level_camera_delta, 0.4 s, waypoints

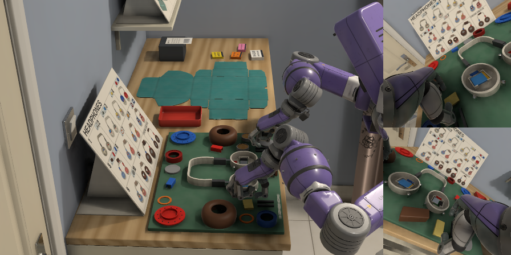R 213 943 1554, 0 100 0, -98 0 20, 29, tips 16 17 107, 16 77 108, 6 44 74, -10 40 66. L 129 953 1306, 0 100 0, 100 0 1, 20, tips 16 -23 107, 17 -71 108, 6 -43 74, -10 -40 66. Base. Camera 988, -1 48 87, 100 3 0

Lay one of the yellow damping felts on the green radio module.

R501538498500500500499t500500500i499500500m500500500r500500500 L499503501500500500499t500500500i500500500m500500499r500500500 B500500500
